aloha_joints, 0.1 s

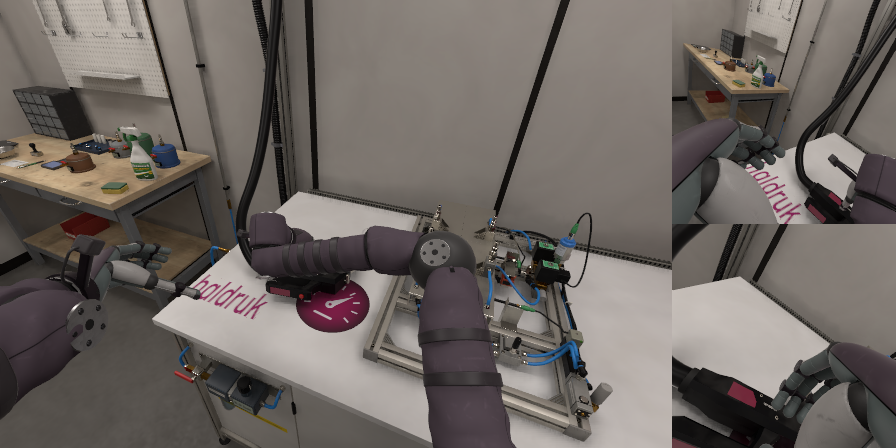R joints 18 50 45 94 -104 75 109, 745 -174 165, 12 -5 -99, 72 -68 12, 35, tips 15 17 139, 21 67 141, 4 67 140, -12 68 136, -27 70 121. L joints 19 -15 40 129 -5 7 59, 528 72 394, 32 -73 -60, -93 -37 -3, 114, tips 15 24 137, 21 -109 141, 4 -109 141, -13 -110 136, -28 -111 118. Torso joints 542. Camera 56 -33 757, 78 -31 -55, -37 -93 0
[0.338, -0.260, 0.700, 2.253, -0.093, 0.120, 1.033, 1.00, 0.015, 0.024, 0.137, 0.021, -0.109, 0.141, 0.004, -0.109, 0.141, -0.013, -0.110, 0.136, -0.028, -0.111, 0.118, 0.306, 0.869, 0.778, 1.641, -1.806, 1.304, 1.909, 0.31, 0.015, 0.017, 0.139, 0.021, 0.067, 0.141, 0.004, 0.067, 0.140, -0.012, 0.068, 0.136, -0.027, 0.070, 0.121, 0.542]

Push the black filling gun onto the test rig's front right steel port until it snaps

[0.336, -0.259, 0.698, 2.253, -0.092, 0.120, 1.032, 1.00, 0.015, 0.024, 0.137, 0.021, -0.109, 0.141, 0.004, -0.109, 0.141, -0.013, -0.110, 0.136, -0.028, -0.111, 0.118, 0.232, 0.965, 0.694, 1.628, -2.011, 1.266, 1.939, 0.30, 0.015, 0.017, 0.139, 0.021, 0.067, 0.141, 0.004, 0.067, 0.140, -0.012, 0.067, 0.136, -0.027, 0.070, 0.121, 0.543]
